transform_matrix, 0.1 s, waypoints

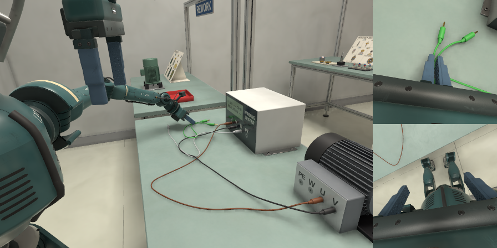R 288 5 392, 0 0 -100, 0 -100 0, 110. L 437 774 17, 65 28 -70, 39 -92 -1, 5. Base. Camera 403 -368 469, 0 93 -38, 100 -3 -6
right matrix: 1.000 0.000 -0.001 0.288 0.000 -1.000 0.000 0.005 -0.001 0.000 -1.000 0.392; gripper: 0.110
left matrix: 0.650 0.386 0.654 0.437 0.267 -0.923 0.279 0.774 0.711 -0.007 -0.703 0.017; gripper: 0.005
base: 0.000 0.000 0.000

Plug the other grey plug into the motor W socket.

left matrix: 0.647 0.398 0.650 0.436 0.276 -0.917 0.286 0.776 0.710 -0.006 -0.704 0.017; gripper: 0.001
